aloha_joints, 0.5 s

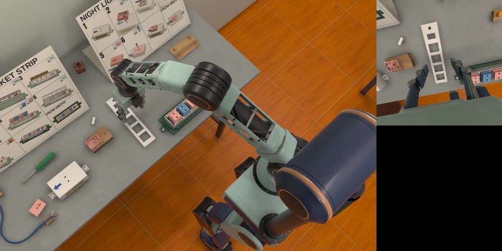R joints -26 44 -11 94 11 44 9, 539 165 87, 0 -1 -100, 2 -100 1, 70. Torso joints 386. Base. Camera 26 489 1467, 23 -29 -93, -69 -72 6
[-0.458, 0.766, -0.197, 1.634, 0.191, 0.763, 0.153, 0.51, 0.386, 0.000, 0.000, 0.000]

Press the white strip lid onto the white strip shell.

[-0.458, 0.870, -0.186, 1.596, 0.228, 0.697, 0.208, 0.51, 0.386, 0.000, 0.000, 0.000]
